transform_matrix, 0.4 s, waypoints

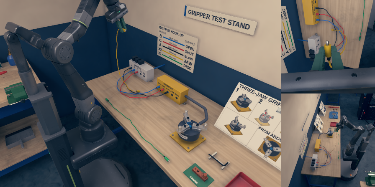R 352 26 1412, 35 3 -94, -93 -8 -35, 13. Base. Camera -210 -913 1764, 47 66 -59, 81 -59 -2
matrix: 0.082 -0.933 0.350 0.352 -0.997 -0.077 0.028 0.026 0.001 -0.351 -0.936 1.412; gripper: 0.013
base: 0.000 0.000 0.000

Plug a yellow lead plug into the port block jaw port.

matrix: 0.081 -0.933 0.350 0.353 -0.997 -0.077 0.028 0.025 0.001 -0.351 -0.936 1.418; gripper: 0.000
